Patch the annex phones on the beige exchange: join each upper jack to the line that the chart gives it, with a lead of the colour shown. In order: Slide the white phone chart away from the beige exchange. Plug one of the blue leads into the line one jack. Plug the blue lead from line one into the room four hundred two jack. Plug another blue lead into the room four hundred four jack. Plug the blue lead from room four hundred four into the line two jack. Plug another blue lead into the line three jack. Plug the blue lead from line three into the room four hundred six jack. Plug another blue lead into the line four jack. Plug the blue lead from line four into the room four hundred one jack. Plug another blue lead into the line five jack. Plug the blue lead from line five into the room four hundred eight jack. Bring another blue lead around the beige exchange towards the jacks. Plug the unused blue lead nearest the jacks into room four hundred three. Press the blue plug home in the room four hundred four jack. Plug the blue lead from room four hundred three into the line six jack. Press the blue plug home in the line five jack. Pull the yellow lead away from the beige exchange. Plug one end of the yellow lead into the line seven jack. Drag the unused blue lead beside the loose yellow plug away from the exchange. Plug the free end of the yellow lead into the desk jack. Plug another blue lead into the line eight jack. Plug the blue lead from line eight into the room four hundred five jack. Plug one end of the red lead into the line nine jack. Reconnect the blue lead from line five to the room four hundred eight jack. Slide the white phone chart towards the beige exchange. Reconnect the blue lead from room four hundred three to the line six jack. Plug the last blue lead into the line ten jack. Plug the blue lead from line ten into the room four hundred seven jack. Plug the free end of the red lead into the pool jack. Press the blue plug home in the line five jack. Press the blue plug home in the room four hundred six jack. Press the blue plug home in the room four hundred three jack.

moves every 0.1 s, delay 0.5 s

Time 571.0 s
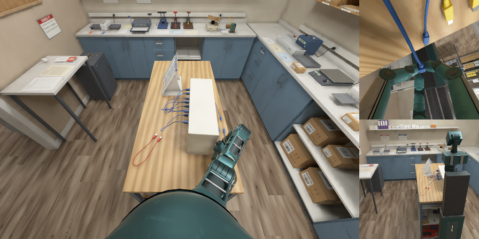C551 R551688317475569432547447429015t500491652i516509655m483510652e536629290 E500550

R499492500497513491500
R499493499497513490500
R500493498497512489500
R501494497497512489500
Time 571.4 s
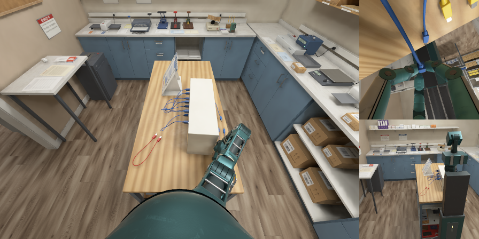C551 R551687317475569432542445428015t500491652i516509655m483510652e536630289 E500550

R503494497498511488500
R504495496499510487500
R505494495500508486500
R505494495500507486500
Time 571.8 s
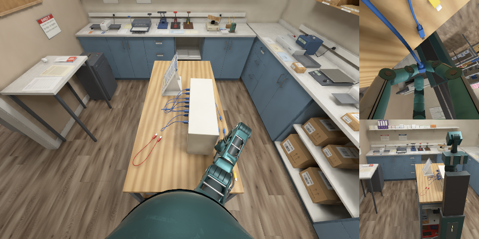C551 R550684317471570434522438425015t500491652i516509655m483510652e534633287 E500550

R503493496500505485500
R501492497500503484500
R498491498499502483500
R496491498499502483500
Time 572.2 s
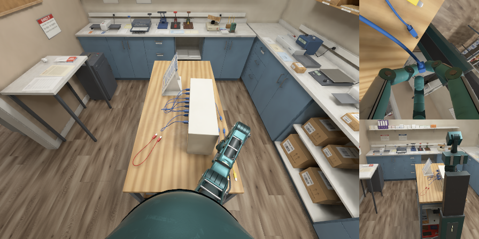C551 R552681316473573437498435424015t500491652i516509655m483510652e531636284 E500550

R494490498499501484500
R493488497500500484500
R493488496499498484500
R493488495498495484500
